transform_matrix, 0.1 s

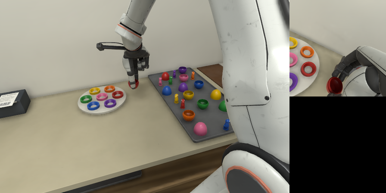R 698 -168 115, -1 0 -100, 82 -57 -1, 42, tips 22 33 177, 34 96 178, 9 96 178, -14 61 79, -31 59 72. Base. Camera 42 215 521, 70 -47 -55, -59 -81 -6
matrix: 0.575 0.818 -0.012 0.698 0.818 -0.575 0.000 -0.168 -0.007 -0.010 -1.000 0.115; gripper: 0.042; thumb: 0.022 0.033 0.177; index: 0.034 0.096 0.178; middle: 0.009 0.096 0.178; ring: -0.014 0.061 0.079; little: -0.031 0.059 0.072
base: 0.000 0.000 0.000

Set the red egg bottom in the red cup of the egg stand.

matrix: 0.573 0.820 -0.001 0.744 0.820 -0.573 -0.002 -0.143 -0.002 0.000 -1.000 0.109; gripper: 0.027; thumb: 0.023 0.043 0.175; index: 0.033 0.091 0.177; middle: 0.009 0.092 0.177; ring: -0.015 0.062 0.079; little: -0.030 0.059 0.072
